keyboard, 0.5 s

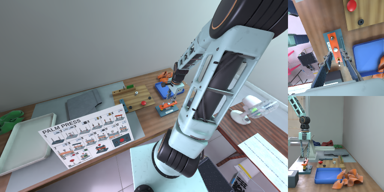R 201 590 446, 0 100 0, -39 0 92, 32. Base. Camera 736, 0 78 63, 100 0 0

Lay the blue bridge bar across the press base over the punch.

> a45 r55 w3 e5
